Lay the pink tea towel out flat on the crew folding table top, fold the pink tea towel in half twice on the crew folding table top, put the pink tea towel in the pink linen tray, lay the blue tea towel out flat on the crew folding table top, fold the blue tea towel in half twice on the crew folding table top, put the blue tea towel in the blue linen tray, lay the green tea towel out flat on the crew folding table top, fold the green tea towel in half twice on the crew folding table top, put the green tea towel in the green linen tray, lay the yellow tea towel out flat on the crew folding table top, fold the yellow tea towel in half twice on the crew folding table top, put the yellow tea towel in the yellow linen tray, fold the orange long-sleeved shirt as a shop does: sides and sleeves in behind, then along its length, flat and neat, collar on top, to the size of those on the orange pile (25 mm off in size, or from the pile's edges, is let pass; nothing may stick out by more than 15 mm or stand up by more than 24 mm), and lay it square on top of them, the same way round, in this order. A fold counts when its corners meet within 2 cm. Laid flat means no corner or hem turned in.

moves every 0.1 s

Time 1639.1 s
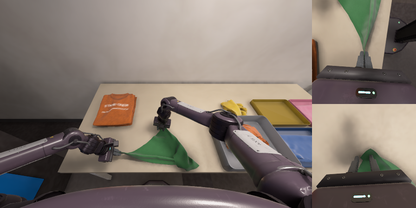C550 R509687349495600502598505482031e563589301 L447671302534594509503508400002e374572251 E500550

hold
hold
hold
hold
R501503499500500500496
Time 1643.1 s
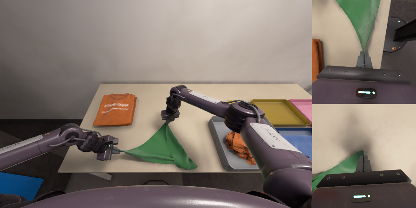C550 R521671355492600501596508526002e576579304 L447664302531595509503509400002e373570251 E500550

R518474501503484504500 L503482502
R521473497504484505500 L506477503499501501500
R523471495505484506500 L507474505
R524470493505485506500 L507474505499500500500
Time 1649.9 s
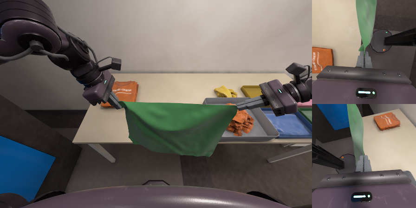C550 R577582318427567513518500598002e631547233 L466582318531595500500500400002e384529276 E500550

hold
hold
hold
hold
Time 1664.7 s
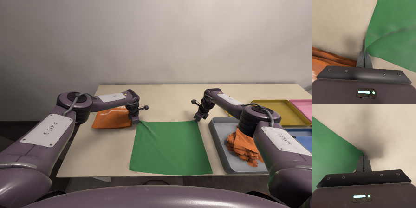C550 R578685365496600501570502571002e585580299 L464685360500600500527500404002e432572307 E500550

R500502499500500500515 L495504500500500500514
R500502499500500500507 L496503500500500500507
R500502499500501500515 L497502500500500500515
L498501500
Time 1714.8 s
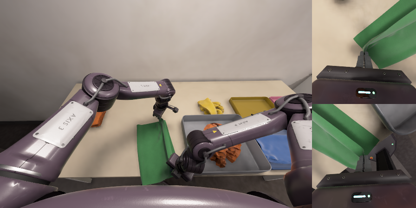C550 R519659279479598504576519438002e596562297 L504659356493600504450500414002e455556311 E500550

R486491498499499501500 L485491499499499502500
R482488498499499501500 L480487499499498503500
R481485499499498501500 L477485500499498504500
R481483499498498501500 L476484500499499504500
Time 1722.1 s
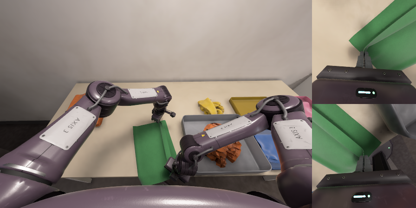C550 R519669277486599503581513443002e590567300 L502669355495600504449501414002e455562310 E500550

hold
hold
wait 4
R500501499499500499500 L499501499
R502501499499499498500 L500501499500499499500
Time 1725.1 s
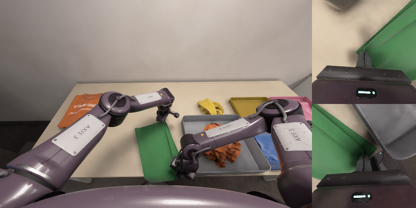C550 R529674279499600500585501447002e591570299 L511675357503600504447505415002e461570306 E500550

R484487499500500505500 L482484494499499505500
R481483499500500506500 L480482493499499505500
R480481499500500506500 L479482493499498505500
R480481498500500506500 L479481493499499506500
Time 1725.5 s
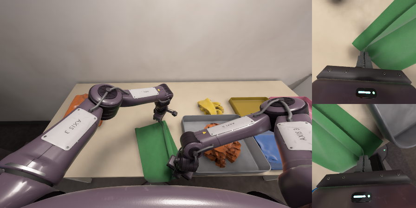C550 R523668279491600501584508447002e591568299 L505668355497600503449501414002e455564310 E500550

R480481498500500506500 L480480494498499505500
R481482498499501505500 L480481495498499504500
R481482498499500503500 L480481496499500504500
R480482498499500502500 L480481496499500503500
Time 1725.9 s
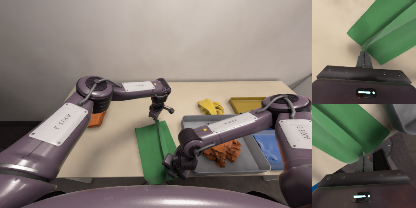C550 R514659278482598500583515447002e590565301 L496659353489599501450495414002e449558311 E500550

R480483498 L480482496499500502500
R480483498499500501500 L480482497499500502500
R479482497 L481482498499500502500e503481500
R480482498499500501500 L482482497498501502500e504478500
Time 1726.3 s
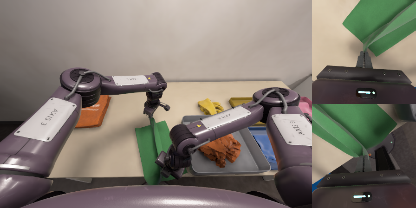C550 R506652277481598498583515446002e583563305 L489652353486599499450492414002e443552312 E500550

R481482499499500501500 L482481498499501502500e504480499
R481482499e495490506 L482483498499501502500e503482499
R479481500e493491507 L483482500499502501500e504480498
R480482500499500500500e494491506 L482483500498503501500e503484497
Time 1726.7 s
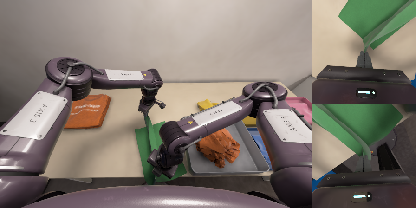C550 R499646278480598497583516446002e574561309 L482646353484599498449490415002e439544312 E500550

R480481501499499500500e495486503 L483480502498503500500
R481482501500498500500 L484481502498503500500
R480482502 L484483502499504500500
R480483503501499500500e494481501 L484484502499505500500e504494500
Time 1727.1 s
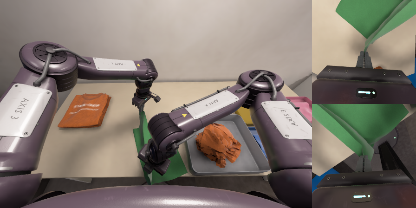C550 R490634278479598497583516447002e566553311 L475634354483599496444487418002e434535311 E500550

R480484503501498500500e493474501 L485484503498505500500e502491498
R479485504502497500500e494477500 L485484505498506499500e503489497
R479485506502497500500 L486485506499508498500
R480486506502497500500 L488487505499509498500
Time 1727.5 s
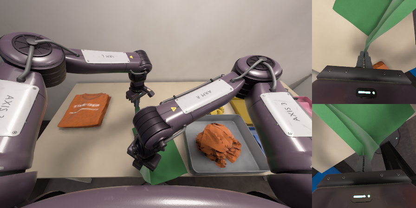C550 R482626281479598498585517451002e558543312 L469626357484599495436486425002e431530309 E500550

R481488505502497500500 L489488505498509498500
R486492503502497500500e501488499 L491492504499507498500
R492496501e506487498 L494496502500504499500
R496499500 L496499500
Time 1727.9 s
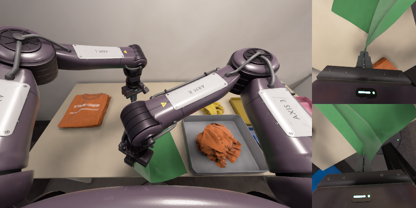C550 R477622283480598500587518454002e553538312 L466623359487599495428487432002e429528308 E500550

R498500499501500500500 L498500499
hold
hold
hold
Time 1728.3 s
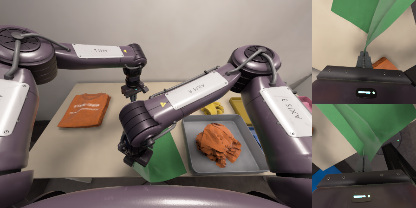C550 R476621283479598501587519454002e552538311 L466622359486599495428487432002e428528308 E500550

hold
R497501500 L498501498
R496501500 L497501498
hold
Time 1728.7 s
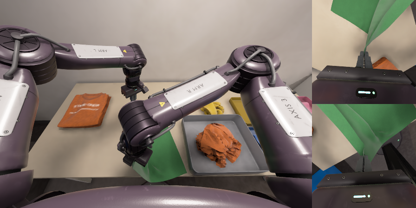C550 R476621283479598501587518454002e551538311 L466622359486599495428487432002e428528308 E500550

hold
hold
hold
hold
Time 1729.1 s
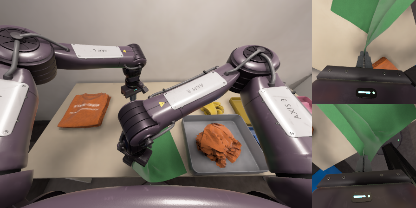C550 R476622283479598501587519454002e551538311 L465622359486599495428487432002e428528308 E500550

hold
hold
hold
B500504500
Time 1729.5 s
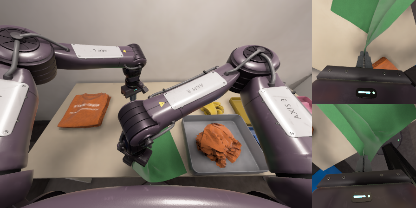C550 R476621283479598501587519454002e552538311 L465622359486599495428487432002e428528308 E500550

B500514500
B500527500
R494502499 L493501499 B500538500
B499551500
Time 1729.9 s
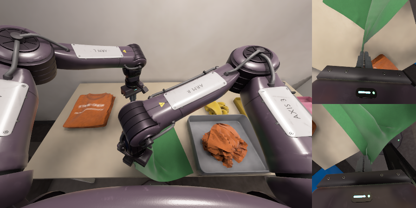C550 R477622283480598500587518454002e557538311 L466622359487599495428487432002e433528308 E500550

B499557500
L505500497500501500500 B499556500
B500552500
B500548499
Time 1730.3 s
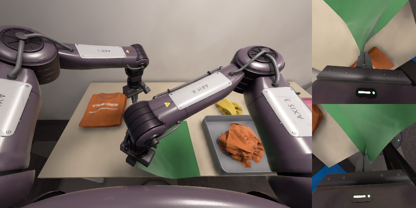C550 R479622283480598501587518454002e559538312 L469622359487599495428487432002e434528308 E500550

B500542499
B500535500
B500524500
B499511500
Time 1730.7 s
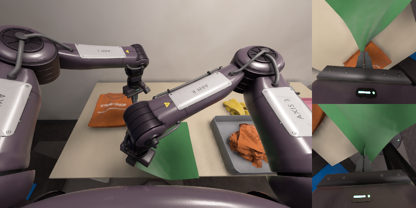C550 R480622283480598500587518454002e561538311 L470623358487599495428487432002e436528308 E500550

R504500499500500501500
R505500499
hold
hold
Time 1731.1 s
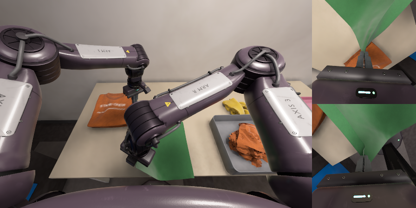C550 R479622283479598500587519454002e557538311 L469622358486599495428487432002e433528308 E500550

hold
hold
hold
hold
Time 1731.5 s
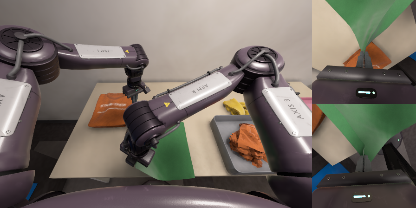C550 R479622283479598500587518454002e558538311 L469622358487599495428487432002e434528308 E500550

hold
hold
hold
R499500499 L499500499
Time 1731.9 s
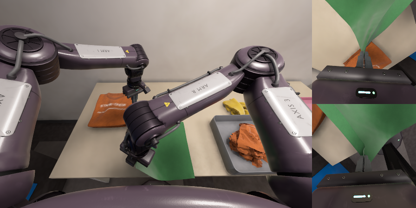C550 R479622283479598500587519454002e558538311 L469623358487599495428487432002e433528308 E500550

R498500501 L499499501500501499500
R496499504501500499500 L498498505501503499500
R493497506 L497497508501504499500
R491496508501499499500e495490498 L497496509501505498500
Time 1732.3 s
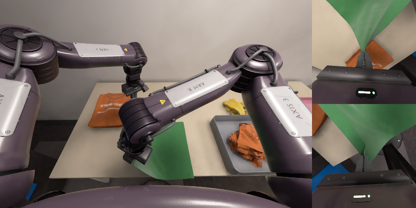C550 R476621285480598501587518454002e556537311 L467621361488599497424489435002e433528308 E500550

R491497508501499499500e494487497 L497496509501505498500
R491497508e493486497 L496496510502505498500
R491497508502500499500e492487497 L497496509502505498500
R491498508e492490497 L497496508501504498500
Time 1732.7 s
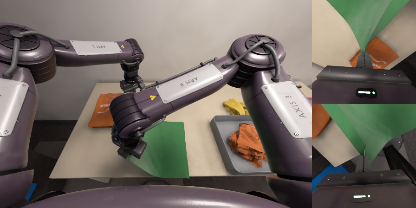C550 R472619289482598503588517455002e552532310 L466619366491600499420492441002e433527307 E500550

R492499507 L497496508501504498500
R495499505501499500500 L498497506501503498500
R498500502 L499499502501502499500
R499500501
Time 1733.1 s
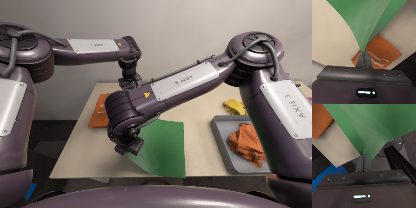C550 R470619291482598504588518456002e550531309 L465618368493600500417495444002e432527307 E500550

hold
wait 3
R502500498 L502500498
R503500498 L503500498
hold
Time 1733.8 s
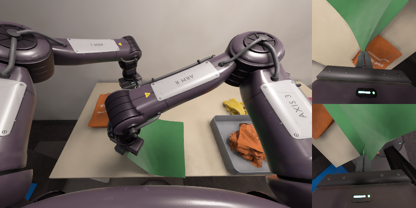C550 R470618291482598504588518456002e550531309 L465618368493600501417495444002e432527307 E500550

hold
hold
hold
R501504498500501500500 L502503498499501500500
R501507497500502500500 L505506497499502501500
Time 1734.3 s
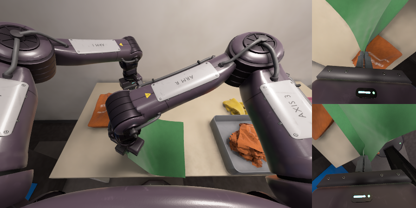C550 R471619291482598504588518455002e550531309 L466619368493600500417494445002e433527307 E500550

R501512495499503500500 L510512495500503502500
R501517494499504501500 L513517494500505502500
R501520493499505502500 L516520494500506502500
R501520492499505502500 L517521494500506502500
